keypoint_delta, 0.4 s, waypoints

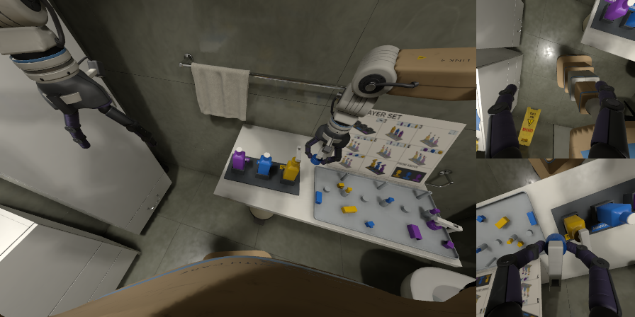R 284 453 347, 0 100 2, -81 -1 59, 30, tips 0 -24 145, 0 23 146. L -268 258 242, 0 100 0, 100 0 3, 126, tips 0 75 146, 0 -74 147. Base. Camera 684, 0 79 61, 100 0 0

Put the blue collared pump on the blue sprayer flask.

R402498539492499526504500480t500512496i500481494 L499500500500500500500501500 B500500500
